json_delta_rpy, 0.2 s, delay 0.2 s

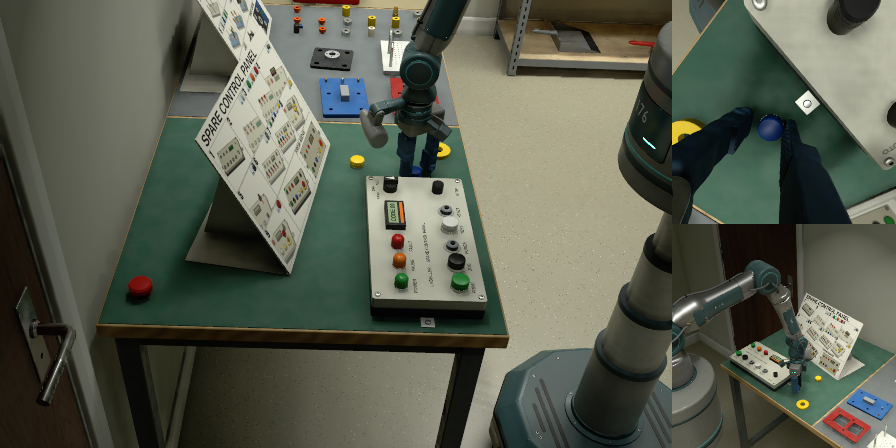R 558 -151 16, 0 0 -100, 91 41 0, 39. Base. Camera 871 1071 911, -10 -76 -64, -99 10 4

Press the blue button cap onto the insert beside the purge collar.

{"arm": {"position": {"x": -0.1, "y": -0.7, "z": 0.2}, "rotation": {"roll": 0.2, "pitch": 0.1, "yaw": 0.0}, "grip": 0.00}}
